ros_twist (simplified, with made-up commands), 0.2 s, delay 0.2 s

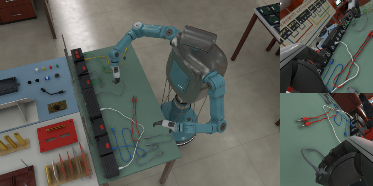R 480 -306 78, 9 -3 -100, 33 94 0, 10, tips 15 33 125, 22 58 126, 5 58 125. L 420 256 183, 19 -23 -95, -61 73 -30, 96, tips 15 12 123, 21 -106 124, 4 -106 125. Base. Camera 997 806 1795, -30 -45 -84, -86 50 4

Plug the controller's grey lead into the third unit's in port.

right_twist: {linear: {x: 0.002, y: 0.000, z: 0.003}, angular: {x: -0.02, y: -0.01, z: 0.00}}
right_gripper: {position: 0.000}
right_thumb: {thumb_x: 0.000, thumb_y: 0.000, thumb_z: 0.000}
right_index: {index_x: 0.000, index_y: 0.000, index_z: 0.000}
right_middle: {middle_x: 0.000, middle_y: 0.000, middle_z: 0.000}
left_twist: {linear: {x: 0.000, y: 0.000, z: 0.000}, angular: {x: 0.00, y: 0.00, z: 0.00}}
left_gripper: {position: 0.096}
left_thumb: {thumb_x: 0.000, thumb_y: 0.000, thumb_z: 0.000}
left_index: {index_x: 0.000, index_y: 0.000, index_z: 0.000}
left_middle: {middle_x: 0.000, middle_y: 0.000, middle_z: 0.000}
cmd_vel: {linear: {x: 0.092, y: -0.223}, angular: {z: 0.29}}
